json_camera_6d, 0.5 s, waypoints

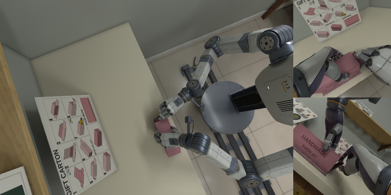R 72 100 931, -68 53 51, -43 28 -86, 4, tips 12 34 123, 16 62 124, 7 44 70, -10 40 62, -21 39 56. L 90 162 912, -9 -17 98, 97 -25 5, 64, tips 15 -9 125, 21 -91 128, 4 -85 125, -12 -85 122, -28 -86 109. Camera 989, 0 -16 -99
{"right": {"position": [0.072, 0.100, 0.931], "rotation": [0.598, 0.801, -0.035, -0.430, 0.284, -0.857], "gripper": 0.004, "thumb": [0.012, 0.034, 0.123], "index": [0.016, 0.062, 0.124], "middle": [0.007, 0.044, 0.070], "ring": [-0.010, 0.040, 0.062], "little": [-0.021, 0.039, 0.056]}, "left": {"position": [0.090, 0.162, 0.912], "rotation": [-0.239, -0.952, -0.192, 0.967, -0.252, 0.046], "gripper": 0.064, "thumb": [0.015, -0.009, 0.125], "index": [0.021, -0.091, 0.128], "middle": [0.004, -0.085, 0.125], "ring": [-0.012, -0.085, 0.122], "little": [-0.028, -0.086, 0.109]}}

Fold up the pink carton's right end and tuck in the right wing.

{"right": {"position": [0.073, 0.102, 0.925], "rotation": [0.600, 0.769, -0.222, -0.485, 0.128, -0.865], "gripper": 0.005, "thumb": [0.016, 0.033, 0.123], "index": [0.015, 0.062, 0.124], "middle": [0.006, 0.044, 0.068], "ring": [-0.010, 0.040, 0.059], "little": [-0.020, 0.040, 0.053]}, "left": {"position": [0.090, 0.163, 0.913], "rotation": [-0.241, -0.951, -0.193, 0.966, -0.254, 0.045], "gripper": 0.048, "thumb": [0.015, -0.023, 0.124], "index": [0.021, -0.091, 0.128], "middle": [0.005, -0.071, 0.124], "ring": [-0.012, -0.085, 0.122], "little": [-0.028, -0.086, 0.109]}}
